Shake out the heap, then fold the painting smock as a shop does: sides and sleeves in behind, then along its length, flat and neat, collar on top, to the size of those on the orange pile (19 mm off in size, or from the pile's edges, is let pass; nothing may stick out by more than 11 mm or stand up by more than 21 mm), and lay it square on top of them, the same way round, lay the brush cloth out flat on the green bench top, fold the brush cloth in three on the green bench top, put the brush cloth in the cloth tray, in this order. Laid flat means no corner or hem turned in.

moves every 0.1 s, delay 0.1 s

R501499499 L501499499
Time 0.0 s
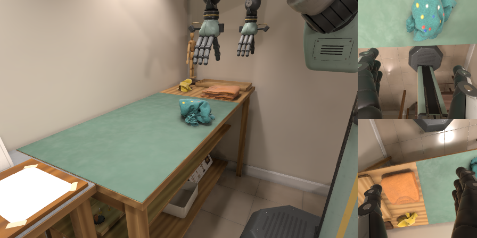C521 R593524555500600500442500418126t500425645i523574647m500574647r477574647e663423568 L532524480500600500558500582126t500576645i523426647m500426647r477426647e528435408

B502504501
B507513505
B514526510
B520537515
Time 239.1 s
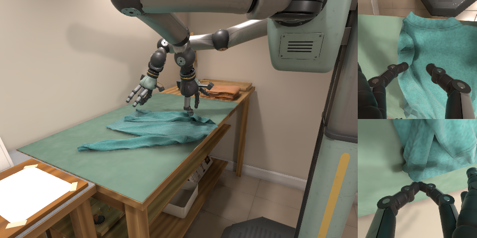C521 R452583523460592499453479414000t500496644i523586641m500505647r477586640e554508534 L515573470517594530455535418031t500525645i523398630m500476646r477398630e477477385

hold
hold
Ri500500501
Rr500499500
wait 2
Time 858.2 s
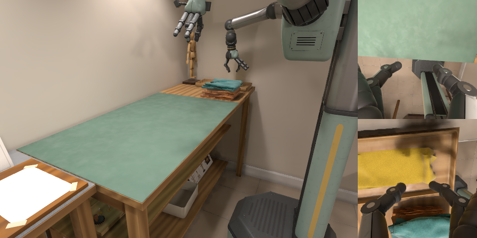C521 R600564660515599505586490451041t500470645i523603629m500528646r477601631e649468624 L515503483488599506548501588055t500537645i523397629m500464647r477398629e534424405

R505499506 B500508501
R503499504 B500506500
hold
R501499500
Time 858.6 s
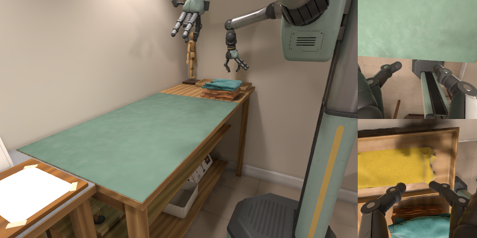C521 R600563660515599505586490451041t500470645i523603629m500528646r477601631e648468621 L513503480488599506548500588055t500537645i523397629m500464647r477398629e532424402

hold
hold
hold
hold
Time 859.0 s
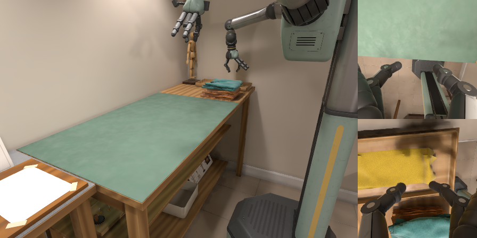C521 R600564661515599505586490451041t500470645i523603629m500528646r477601631e648468621 L513503480488599506548501588055t500537645i523397629m500464647r477398629e532424402

R503498496501507503500
R507499495502514506500
R509500495502517507500
R509500495501517507500
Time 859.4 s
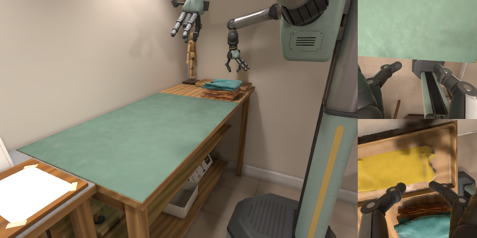C521 R602564659510599505579495439041t500470645i523603629m500528646r477601631e653469621 L513503480488599506548501588055t500537645i523397629m500464647r477398629e532424402

R508499495501516506500
R508500494502516506500
R508500494502516507500
R508500494501516507500
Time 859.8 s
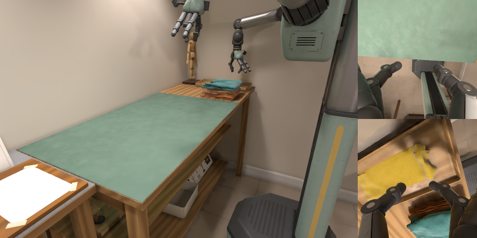C521 R605564657502600506561504421041t500470645i523603629m500528646r477601631e664472620 L513503480488599506548501588055t500537645i523397629m500464647r477398629e532424402

R508500494501516506500
R508500494502516506500
R509500494502516507500
R509500495501517507500
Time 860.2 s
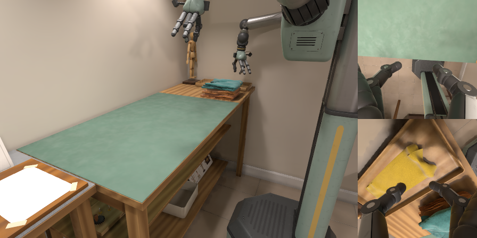C521 R608565655494599510539511408041t500470645i523603629m500528646r477601631e675475618 L513503480488599506548501588055t500537645i523397629m500464647r477398629e532424402

R509502495500516506500
R509504495499516506500
R508505496498516507500
R508505496497516507500
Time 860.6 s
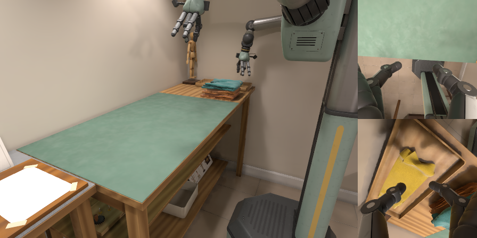C521 R612566654487598512513513402041t500470645i523603629m500528646r477601631e684479615 L513503480488599506548501588055t500537645i523397629m500464647r477398629e532424402

R509504495497517507500
R509504495498516507500
R509504495498516507500
R509504495498516507500e517511490
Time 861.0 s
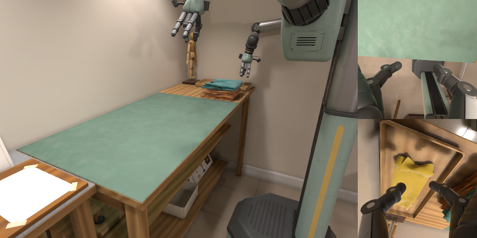C521 R615569652479597512487509401041t500470645i523603629m500528646r477601631e692482611 L513503480488599506548501588055t500537645i523397629m500464647r477398629e532424402

R509504496498516506500
R509505496498516506500
R508504496498516507500e516510487
R508504495498515507500
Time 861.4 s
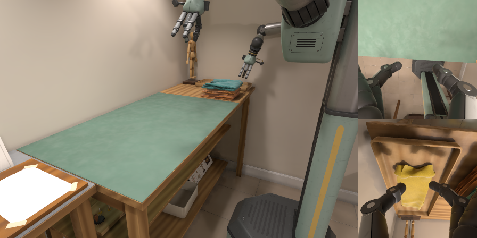C521 R619571651473595515462504408041t500470645i523603629m500528646r477601631e700486606 L513503480488599506548501588055t500537645i523397629m500464647r477398629e532425402

R505502496499509504500
hold
hold
R499498499500500500500
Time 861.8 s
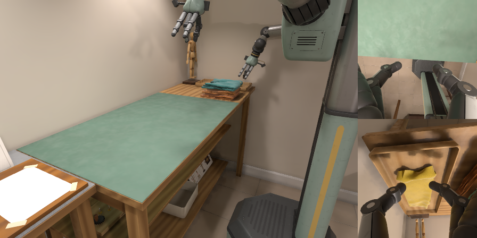C521 R620573650470594517452500413041t500470645i523603629m500528646r477601631e704489602 L513503480488599506548501588055t500537645i523397629m500464647r477398629e532424402

hold
hold
R501499499i500496504r500502499
Ri500489509r500495505
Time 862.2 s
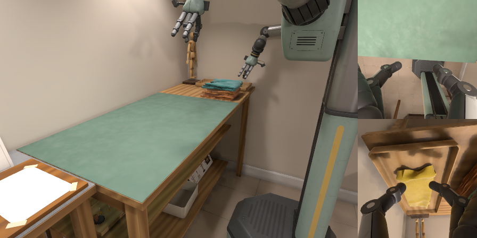C521 R620572650470594517451500413041t500470645i523603629m500528646r477601631e704489602 L513503480488599506548501588055t500537645i523397629m500464647r477398629e532424402

Rr500489508
Ri500489508r500489508
Ri500488508r500488508
Ri500488507r500488507
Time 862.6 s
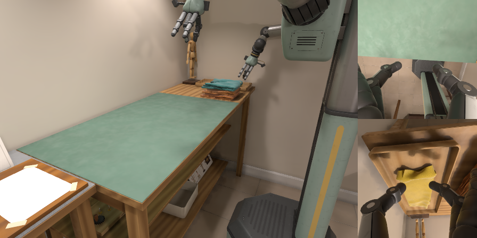C521 R620573650470594517451500413041t500470645i523591638m500528646r477591638e704489602 L513503480488599506548501588055t500537645i523397629m500464647r477398629e532424402

Ri500488507r500488507
Ri500488506r500488506
Ri500487506r500487506
Ri500487505r500487505
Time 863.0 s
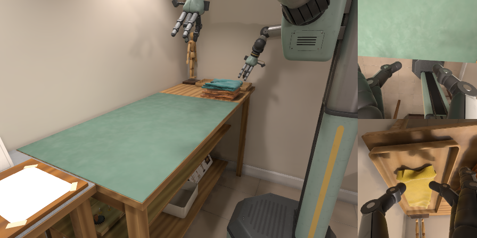C521 R620572650470594517451500413041t500470645i523577647m500528646r477577646e704489602 L513503480488599506548501588055t500537645i523397629m500464647r477398629e532424402

Ri500487505r500487505
Ri500487504r500487504
Ri500487503r500487503
Ri500486503r500487503
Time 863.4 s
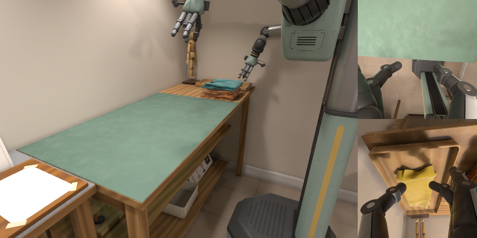C521 R620572650470594517451500413040t500471645i523561652m500528646r477562652e704489602 L513503480488599506548501588055t500537645i523397629m500464647r477398629e532424402

R498503500499500498500i500486502r500486502
R494509503497500494500i500486502r500486502
R491513506495500491500i500486501r500486501
R490515506495500490500i500486500r500486500
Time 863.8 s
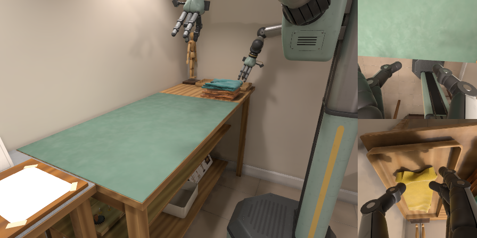C521 R619575651476596514452500412041t500470645i523545655m500528646r477546654e699487606 L513503480488599506548501588055t500537645i523397629m500464647r477398629e532424402

R490515506495500490500i500486500r500486500
R491515506495500490500i500486499r500487499e454489520
R494511504496500493500i500487499r500487499
R498504501498500496500i500487498r500487498
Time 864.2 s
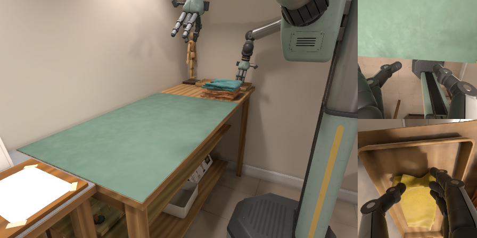C521 R614583654491599506452500412041t500470645i523528655m500528646r477530654e681480616 L513504480488599506548501588055t500537645i523397629m500464647r477398629e532424402

Ri500487498r500487498
Ri500487497r500487497
Ri500487496r500487497
Ri500487496r500487496
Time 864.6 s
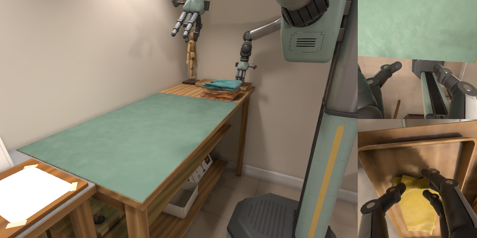C521 R614583655493600504452500412041t500470645i523513652m500528646r477514652e677479617 L513503480488599506548501588055t500537645i523397629m500464647r477398629e532425402

Ri500488495r500488496
Ri500488495r500488495
Ri500489495r500488495
Ri500491495r500489494
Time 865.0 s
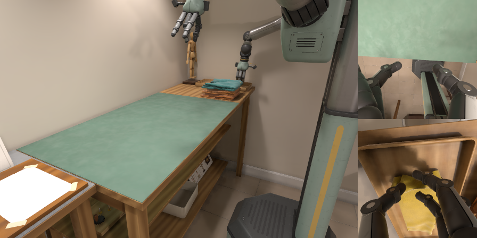C521 R614583655493600504452500412041t500470645i523499647m500528646r477500647e676479617 L513503480488599506548501588055t500537645i523397629m500464647r477398629e532425402

Ri500494496r500492495
Ri500496497r500495496
Ri500497497r500496496
Ri500497497r500497496
Ri500497497r500497496
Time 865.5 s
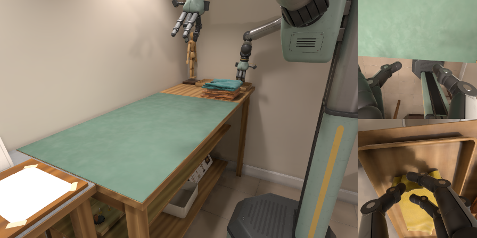C521 R614583655493600504452500412041t500470645i523491642m500528646r477491641e677479617 L513503480488599506548501588055t500537645i523397629m500464647r477398629e532425402

Ri500497497r500497496
Ri500497497r500497496
Ri500498497r500497496
Ri500498497r500497496
Ri500498497r500497496
Ri500498497r500498496
R500500499i500498497r500498496
R500502498499500498500i500498497r500498496
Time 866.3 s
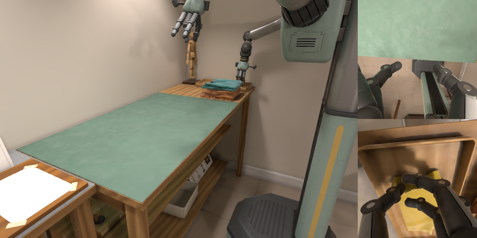C521 R614583655493600504452500412041t500470645i523485635m500528646r477483631e677479617 L513503480488599506548501588055t500537645i523397629m500464647r477398629e532425402

R500504498498500497500i500498497r500498496
R499504499498500497500i500498497r500498496
R500504499498500497500i500499497r500499496e486502503
R500504499499500496500i500499497r500499496
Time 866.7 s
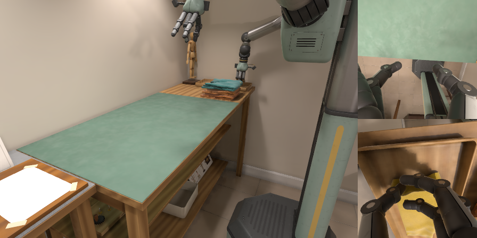C521 R614585654496600502452500412041t500470645i523483631m500528646r477481626e672478619 L513503480488599506548501588055t500537645i523397629m500464647r477398629e532425402

R500503499499500497500i500499497r500499496
R500503499i500499496r500499496e493504501 Le498500502
R500503498i500499496r500499496
R500503499i500499496r500499496
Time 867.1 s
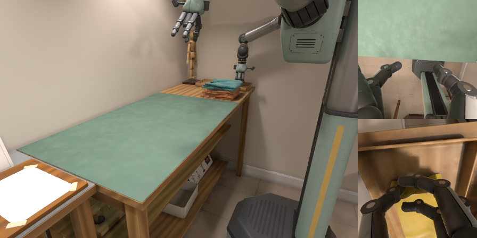C521 R614587655500600500452500412041t500470645i523481627m500528646r477479620e668480620 L513503480488599506548501588055t500537645i523397629m500464647r477398629e532425402

R499502500i500498496r500499496
R499502499i500498496r500499496
R499502499i500499496r500499496
R499502499i500499496r500499496
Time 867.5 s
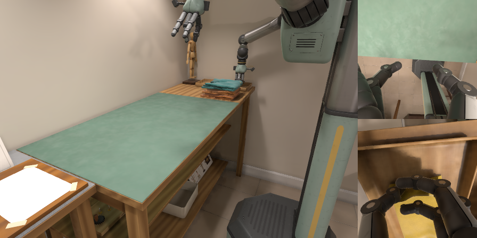C521 R613589655500600500452500412041t500470645i523479622m500528646r477478616e667480620 L513503480488599506548501588055t500537645i523397629m500464647r477398629e532425402

R500501499i500499496r500500496
R500501499i500499496r500500496
R501502499i500499496r500500496
R501501499i500499496r500500496
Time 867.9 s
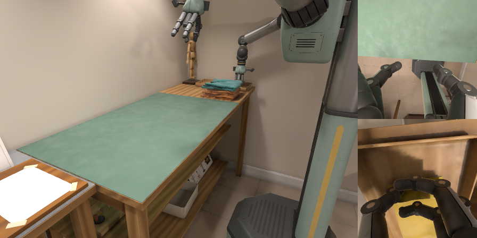C521 R613590655500600500452500412040t500470645i523478617m500528646r477477611e666481620 L513503480488599506548501588055t500537645i523397629m500464647r477398629e532425402

R501501499i500500496r500500496
R501502499i500500496r500500496
Ri500500496r500500496
Ri500500496r500500496
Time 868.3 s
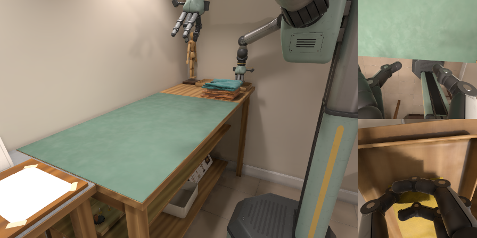C521 R613591655500600500452500412040t500471644i523477612m500529646r477477606e666481620 L513503480488599506548501588055t500537645i523397629m500464647r477398629e532425402

Ri500500496r500500496
Ri500500496r500500496
Ri500500496r500501496
Ri500500496r500501496
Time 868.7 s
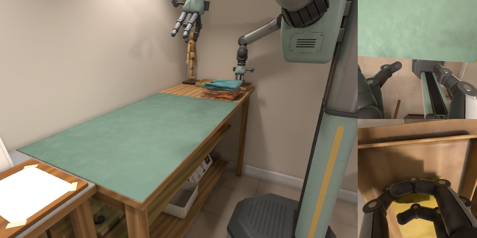C521 R613591655500600500452500412041t500470644i523477605m500529646r477478600e666481620 L513503480488599506548501588055t500537645i523397629m500464647r477398629e532425402

R501501499i500500496
R501500499i500500496
R501499499i500501496
R501499498i500501496
R502499497i500501497
R503499497
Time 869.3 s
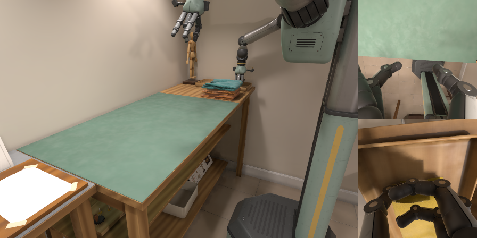C521 R613591655500600500452500412041t500470645i523478599m500529646r477478597e666481620 L513503480488599506548501588055t500537645i523397629m500464647r477398629e532425402

R504499497
R504499496
R503499497
R503499497
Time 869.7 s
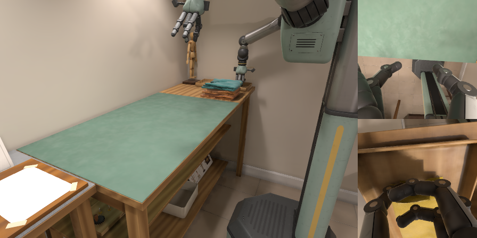C521 R614591654500600500452500412041t500470645i523478598m500529646r477478597e668481620 L513503480488599506548501588055t500537645i523397629m500464647r477398629e532425402

R503499497
R504499498
R504499498
R503499497
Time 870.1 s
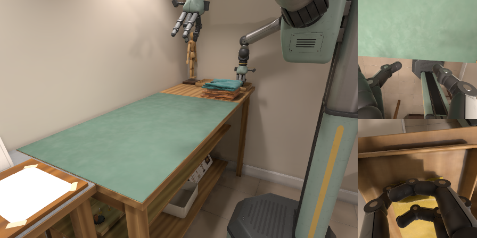C521 R615591653500600500452500412041t500470645i523478598m500529646r477478597e670481619 L513503480488599506548501588055t500537645i523397629m500464647r477398629e532425402

R503499497
R503499498
hold
hold
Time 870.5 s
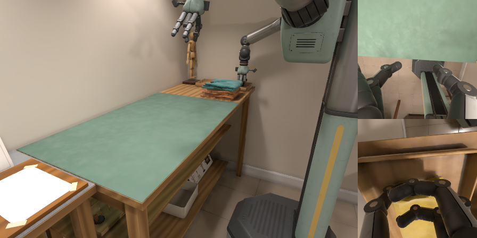C521 R617591653500600500452500412041t500470645i523478598m500529646r477478597e671481619 L513503480488599506548501588055t500537645i523397629m500464647r477398629e532425402

hold
hold
hold
R500500499
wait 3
R501500498
R502500497
R503500497
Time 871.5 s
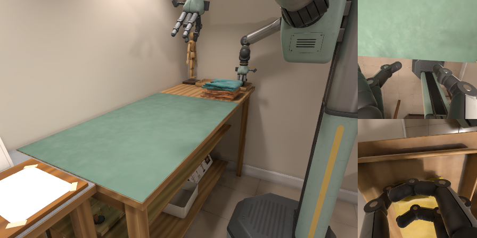C521 R617591653500600500452500412041t500470645i523478598m500529646r477478597e671481619 L513503480488599506548501588055t500537645i523397629m500464647r477398629e532425402

R504500497
R504500497
R504500497
hold
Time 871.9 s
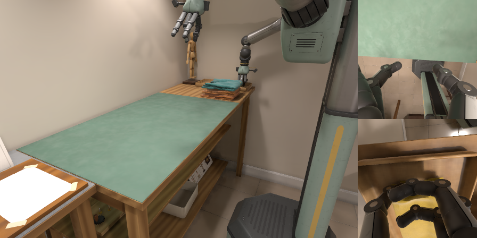C521 R618591652500600500452500412041t500470645i523478598m500528646r477478597e672481619 L513503480488599506548501588055t500537645i523397629m500464647r477398629e532425402

R502500498
hold
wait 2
R501497499
R501495499
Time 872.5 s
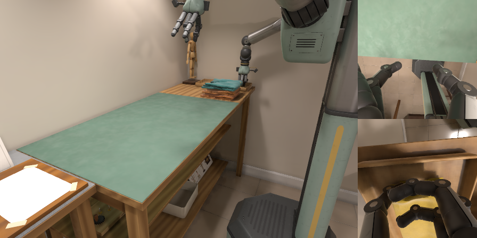C521 R618591652500600500452500412041t500470645i523478598m500528646r477478597e673481619 L513503480488599506548501588055t500537645i523397629m500464647r477398629e532425402

R501493499
R501492498
R500492498
R500492499
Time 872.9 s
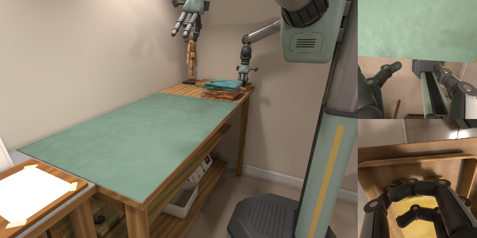C521 R619589652500600500452500412041t500470645i523478598m500529646r477478597e674481618 L513503480488599506548501588055t500537645i523397629m500464647r477398629e532425402

R500489499
R500486500
R500485500
R499485499
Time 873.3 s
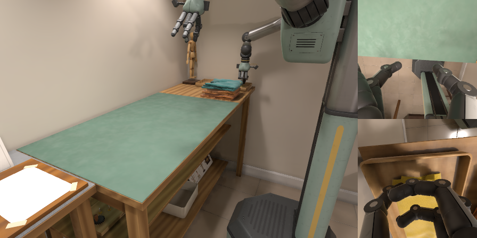C521 R618584652500600500452500412041t500470645i523478598m500529646r477478597e675481618 L513503480488599506548501588055t500537645i523397629m500464647r477398629e532425402

R499484499
R499485500
R500491499
hold
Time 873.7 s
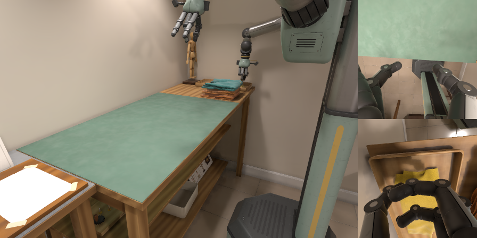C521 R618578652500600500452500412041t500470645i523478598m500529646r477478597e677480617 L513503480488599506548501588055t500537645i523397629m500464647r477398629e532425402

hold
hold
R498490500502500503500t500477503i500531543m500502500r500531543
R497481500503500506500t500463500i500593549m500509500r500593550
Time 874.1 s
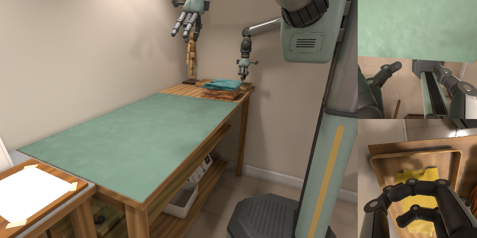C521 R618577652500600500452500412041t500470645i523479599m500529646r477479598e677480617 L513503480488599506548501588055t500537645i523397629m500464647r477398629e532425402

R497478499504500507500t500469499i500622523r500623523
R496478500504500507500t500485497i500600492
R495478500504500506500t500498498
R496479500503500506500t500504498i500516488
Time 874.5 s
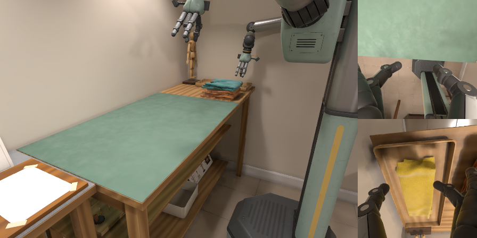C521 R616568653489599506452500412081t500438647i523594636m500537646r477595636e685481614 L513503480488599506548501588055t500537645i523397629m500464647r477398629e532425402

R497487500502500504500t500508499r500504496
Rt500509499
Rt500511500
Rt500512500
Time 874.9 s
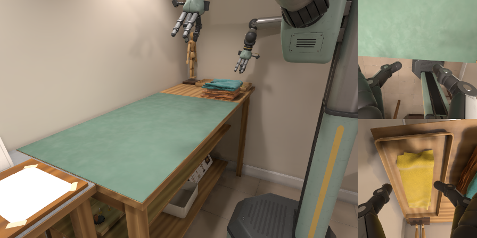C521 R615564653485598509452500413074t500446645i523602629m500537646r477602629e688482613 L513503480488599506548501588055t500537645i523397629m500464647r477398629e532425402

R500498498t500513500
Rt500506500i500499501m500491499r500499501
Rt500512499i500495504m500478496r500496504
R499499500t500501500i500501500m500500501r500501500
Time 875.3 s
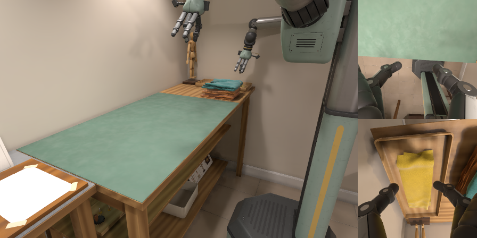C521 R614564653485598509452500413059t500457645i523602629m500533646r477602629e688481613 L513503480488599506548501588055t500537645i523397629m500464647r477398629e532425402

R490497506500500501500t500502500m500503501r500501499
R479494512500500503500t500503500m500505502
R474493515501500503500t500507500m500496500
R475493515501500503500t500511500m500491500
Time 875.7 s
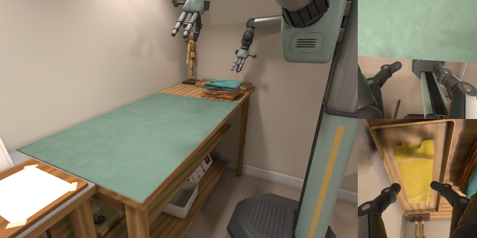C521 R608562657482598509452499413052t500461645i523603629m500531646r477600631e684480615 L513503480488599506548501588055t500537645i523397629m500464647r477398629e532425402

R474493514501500503500t500512500m500489500e476490508
R475493513501500503500t500512500m500489500
R474493513501500504500t500512500m500489500
R474494514500500504500t500512500m500495500
